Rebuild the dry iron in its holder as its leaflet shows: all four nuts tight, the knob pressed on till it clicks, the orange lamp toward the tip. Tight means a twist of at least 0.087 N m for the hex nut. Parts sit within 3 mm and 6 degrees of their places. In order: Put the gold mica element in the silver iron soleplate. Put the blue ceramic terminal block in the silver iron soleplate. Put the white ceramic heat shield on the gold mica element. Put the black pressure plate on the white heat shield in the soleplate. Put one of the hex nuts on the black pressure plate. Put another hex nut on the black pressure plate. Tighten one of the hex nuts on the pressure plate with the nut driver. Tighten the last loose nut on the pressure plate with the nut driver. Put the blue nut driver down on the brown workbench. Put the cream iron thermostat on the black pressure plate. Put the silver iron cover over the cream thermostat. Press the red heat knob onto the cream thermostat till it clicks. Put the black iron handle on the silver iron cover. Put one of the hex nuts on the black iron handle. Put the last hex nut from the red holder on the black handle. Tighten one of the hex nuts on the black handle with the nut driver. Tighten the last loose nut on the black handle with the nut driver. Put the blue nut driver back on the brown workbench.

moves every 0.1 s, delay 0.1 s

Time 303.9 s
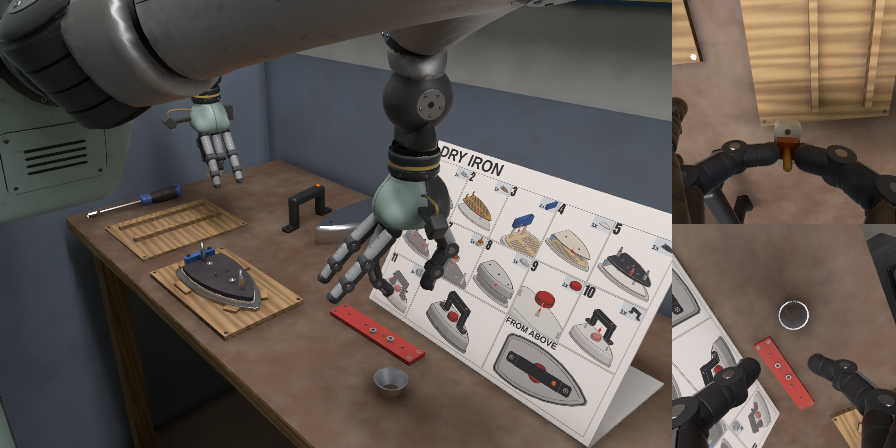C525 R519592404500600500403500475036t500472645i523602630m500526646r477602629e526493336 L432602536500600501447499585010t500516629i523421645m500489631r477413641e363506545

L512498448499497500500e530491501
L512498447500497500500e538486499
L512499447500496500500e542489497
L512501446499496500500e542496497
L511501446499496500500e546500494
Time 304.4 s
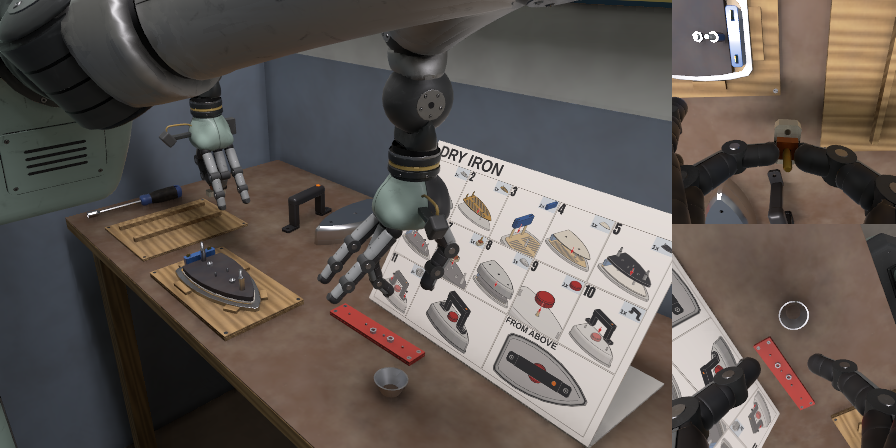C525 R519592404500600500403500475036t500472645i523602630m500526646r477602629e526493336 L438602507500600501441499581010t500516629i523421645m500489631r477413641e380502544

L510501447500496500500e549501491
L510501447500496499500e552502486
L510501448499497500500e552502481
L509508454499497500500
L506517463499497500500
